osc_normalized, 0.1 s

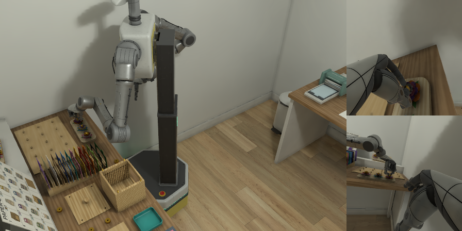R 162 -141 58, 32 54 -78, 87 16 47, 104, tips 9 -10 133, 25 112 135, 6 113 135, -11 113 131. L 451 91 40, 8 -9 -99, -89 44 -11, 0, tips 18 -39 122, 19 -63 124, 7 -47 73, -11 -44 65. Base. Camera -226 1709 1349, 3 -79 -62, -100 -4 0

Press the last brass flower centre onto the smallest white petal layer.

[0.000, 0.000, 0.000, 0.000, 0.000, 0.000, -1.00, 0.000, 0.000, 0.000, 0.000, 0.000, 0.000, 0.000, 0.000, 0.000, 0.000, 0.000, 0.000, 0.001, -0.001, -0.005, 0.000, 0.000, 0.000, 1.00, 0.000, 0.000, 0.000, 0.000, 0.000, 0.000, 0.000, 0.000, 0.000, 0.000, 0.000, 0.000, 0.000, 0.000, 0.000]
